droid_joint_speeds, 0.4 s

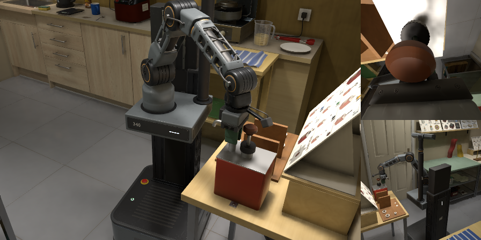R joints -52 28 89 0 64 -28, 365 388 202, 0 -1 -100, 98 -18 0, 20. Torso joints 464. Base. Camera 1191 515 748, -81 -29 -51, -35 94 1

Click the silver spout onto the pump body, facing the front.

[0.01, -0.04, -0.01, 0.01, 0.04, -0.01, 0.85, 0.000, 0.000, 0.000, 0.000]
